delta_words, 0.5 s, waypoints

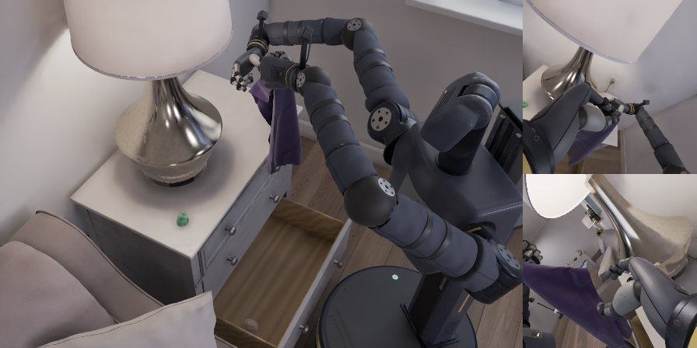R -10 1016 1248, 38 13 -91, -92 -1 -39, 58, tips 15 10 125, 24 83 126, 7 83 126, -10 41 65, -22 40 59. L 53 834 1120, 20 41 89, 98 -14 -16, 0, tips 14 -38 125, 24 -48 125, 7 -48 126, -10 -43 56, -22 -42 51. Camera 2007, 1 75 66, 100 -1 0

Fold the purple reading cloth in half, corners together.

R right 17 down 60 near 23 tipaway 9 ccw 13 tipleft 5 close 1t500500500i500500500m500500500r500500500l500500500 L right 32 up 5 away 9 cw 6t505464481i494517492m497518489r500500500l500500500
